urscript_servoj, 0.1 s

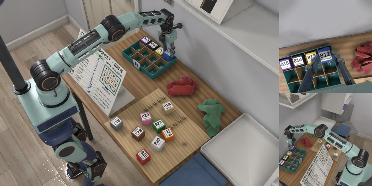R joints 3 70 13 47 -13 57 -1, 743 30 898, 12 2 -99, 15 -99 0, 48. Torso joints 429. Base. Camera -92 -991 2251, 31 51 -80, 83 -56 -4
servoj([0.0498, 1.2211, 0.2211, 0.8127, -0.2259, 1.0009, -0.0220])
rq_move(166)
set_torso([0.429])
set_base([0.000, 0.000, 0.0000])

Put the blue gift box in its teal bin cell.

servoj([0.0499, 1.2250, 0.2198, 0.8193, -0.2263, 0.9905, -0.0209])
rq_move(173)
